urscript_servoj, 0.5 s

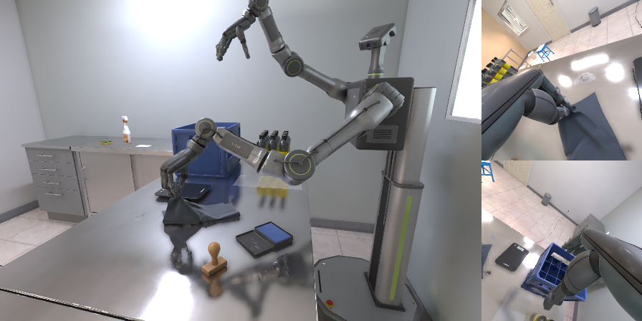R joints 117 -3 40 10 -114 35, 696 140 612, 0 0 -100, 100 0 0, 114, tips 18 -13 147, 25 124 148, 5 125 149, -15 125 145, -33 123 122. L joints 44 38 71 13 -84 33, 801 563 107, 3 2 -100, -80 -60 -3, 0, tips 19 -47 148, 27 -61 150, 6 -58 149, -15 -57 145, -33 -60 130. Torso joints 786. Camera 386 1270 426, 23 -94 -25, -97 -24 -1
servoj([2.0425, -0.0525, 0.6980, 0.1710, -1.9950, 0.6059]) # right
rq_move(0) # right
set_thumb([0.018, -0.013, 0.147]) # right
set_index([0.025, 0.124, 0.148]) # right
set_middle([0.005, 0.125, 0.149]) # right
set_ring([-0.015, 0.125, 0.145]) # right
set_little([-0.033, 0.123, 0.122]) # right
servoj([0.7624, 0.6644, 1.2430, 0.2239, -1.4730, 0.5829]) # left
rq_move(255) # left
set_thumb([0.019, -0.047, 0.148]) # left
set_index([0.027, -0.061, 0.150]) # left
set_middle([0.006, -0.058, 0.149]) # left
set_ring([-0.015, -0.057, 0.145]) # left
set_little([-0.033, -0.060, 0.130]) # left
set_torso([0.786])

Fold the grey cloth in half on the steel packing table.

servoj([0.7698, 0.6145, 1.2046, 0.1753, -1.4394, 0.5910]) # left
rq_move(254) # left
set_thumb([0.023, -0.086, 0.128]) # left
set_index([0.022, -0.037, 0.139]) # left
set_middle([0.006, -0.048, 0.143]) # left
set_ring([-0.015, -0.058, 0.145]) # left
